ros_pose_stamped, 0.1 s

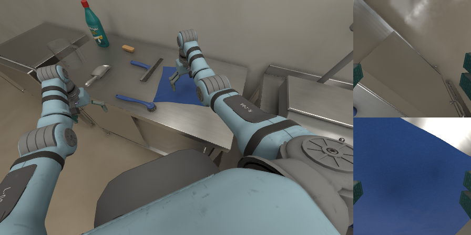R 545 -261 69, -2 -2 -100, 6 100 -2, 120. L 552 212 46, 0 0 -100, 0 100 0, 120. Camera 84 -26 571, 50 -20 -85, -37 -93 0
right_pose: {position: {x: 0.5452, y: -0.2614, z: 0.0694}, orientation: {x: -0.030, y: -0.999, z: 0.010, w: 0.011}}
right_gripper: {position: 0.1200}
left_pose: {position: {x: 0.5520, y: 0.2117, z: 0.0461}, orientation: {x: 0.000, y: -1.000, z: 0.000, w: 0.000}}
left_gripper: {position: 0.1200}

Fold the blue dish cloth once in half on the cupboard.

right_pose: {position: {x: 0.5264, y: -0.2764, z: 0.0852}, orientation: {x: -0.059, y: -0.996, z: -0.011, w: 0.065}}
left_pose: {position: {x: 0.5521, y: 0.2116, z: 0.0461}, orientation: {x: 0.000, y: -1.000, z: 0.000, w: 0.000}}
